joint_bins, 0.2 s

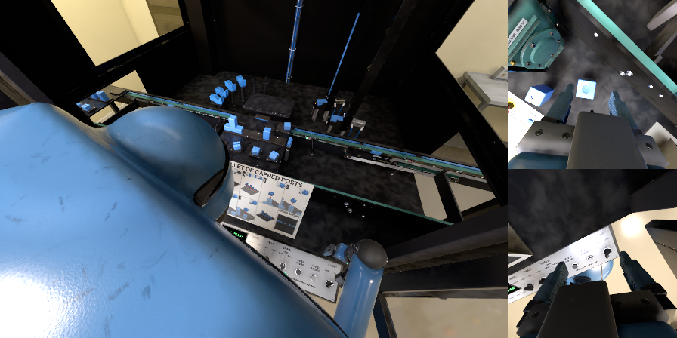R joints -25 0 115 -1 -110 10, 406 -67 113, 8 3 -100, 26 -97 0, 94. L joints 87 20 88 9 -91 -24, 143 755 130, 17 30 -94, 88 -48 1, 64. Torso joints 686. Base. Head 51 53. Camera 77 58 854, 38 47 -80, 77 -63 0

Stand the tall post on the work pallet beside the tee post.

128 128 128 128 128 128 255 131 131 120 127 132 125 173 128 128 128 128 128 128
